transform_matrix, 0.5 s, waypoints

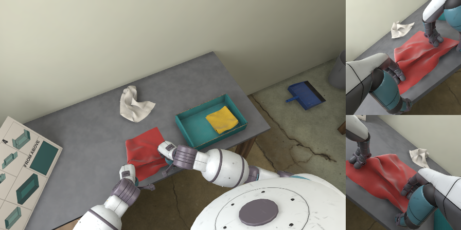R 580 -59 762, -3 0 -100, 100 5 -3, 53, tips 21 21 153, 30 95 155, 6 94 155. L 571 132 761, -2 1 -100, -97 22 3, 53, tips 21 -22 153, 30 -94 154, 6 -95 154. Base. Camera 112 144 2007, 46 -24 -85, -51 -86 -4
right matrix: -0.046 0.999 -0.028 0.580 0.999 0.046 0.000 -0.059 0.001 -0.028 -1.000 0.762; gripper: 0.053; thumb: 0.021 0.021 0.153; index: 0.030 0.095 0.155; middle: 0.006 0.094 0.155
left matrix: -0.225 -0.974 -0.025 0.571 -0.974 0.225 0.013 0.132 -0.007 0.027 -1.000 0.761; gripper: 0.053; thumb: 0.021 -0.022 0.153; index: 0.030 -0.094 0.154; middle: 0.006 -0.095 0.154
base: 0.000 0.000 0.000

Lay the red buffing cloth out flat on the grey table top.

right matrix: -0.048 0.998 -0.036 0.550 0.999 0.048 -0.005 -0.057 -0.003 -0.037 -0.999 0.761; gripper: 0.052; thumb: 0.021 0.022 0.153; index: 0.030 0.093 0.155
left matrix: -0.225 -0.974 -0.028 0.572 -0.974 0.225 0.015 0.132 -0.008 0.030 -1.000 0.760; thumb: 0.021 -0.021 0.153; index: 0.030 -0.096 0.155; middle: 0.006 -0.094 0.155
